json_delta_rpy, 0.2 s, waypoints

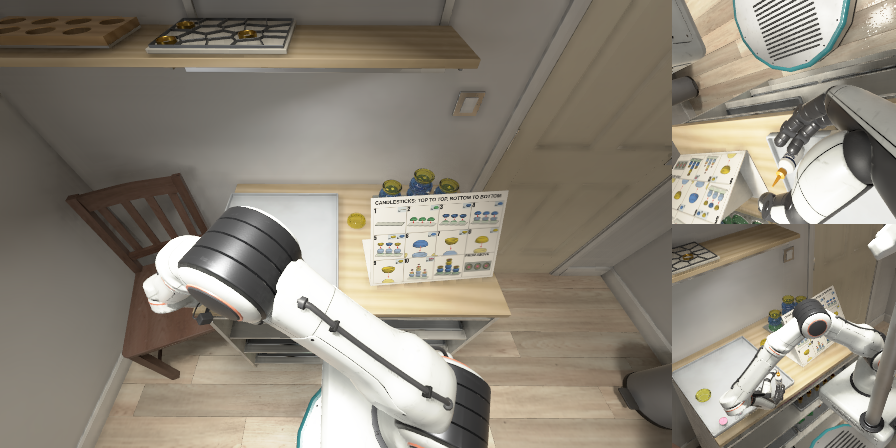R 353 276 140, 49 -87 -7, -29 -9 -95, 65, tips 21 23 177, 34 110 178, 9 110 178, -14 57 94, -30 55 85. Base. Head 0 50. Camera 17 159 828, 64 0 -77, 0 -100 0

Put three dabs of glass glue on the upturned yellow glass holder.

{"arm": {"position": {"x": 0.4, "y": -4.3, "z": -3.3}, "rotation": {"roll": -3.8, "pitch": 5.2, "yaw": 5.9}, "thumb": {"thumb_x": 0.0, "thumb_y": 0.5, "thumb_z": 0.0}, "index": {"index_x": 0.7, "index_y": 0.1, "index_z": 0.0}, "middle": {"middle_x": 0.0, "middle_y": -0.5, "middle_z": -0.3}, "ring": {"ring_x": 0.0, "ring_y": 0.2, "ring_z": -0.4}, "little": {"little_x": 0.7, "little_y": 0.3, "little_z": -0.3}}, "base": {"forward": 0.2, "left": 0.0, "turn_left": 0.0}}
